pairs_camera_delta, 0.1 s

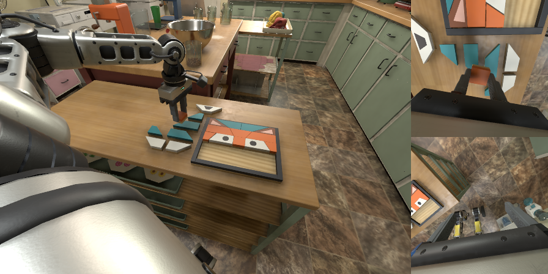R 460 2 164, 0 70 72, 78 45 -44, 110. L -89 -79 567, 0 70 72, -47 63 -62, 38. Base. Head 39 46. Camera 433, 0 -70 -72

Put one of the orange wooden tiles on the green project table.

L: position x=-24 y=-9 z=+11 rotation rx=+0.3 ry=-6.1 rz=-5.9 grip=-11 | base forward=+0 left=+0 turn_left=+0.0 | head pan=-0.2 tilt=+0.0
